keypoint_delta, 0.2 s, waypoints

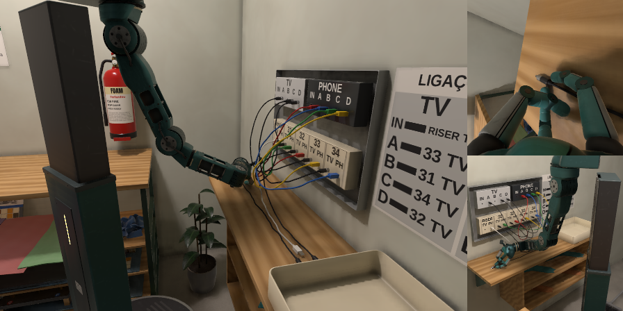R 43 471 1138, 10 67 73, -8 74 -67, 30, tips 0 29 107, 17 10 153, -18 10 152. Base. Camera 493, 0 30 95, 100 -1 0

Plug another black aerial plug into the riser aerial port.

R500507500t500500499i501500500m500500500 B500500500
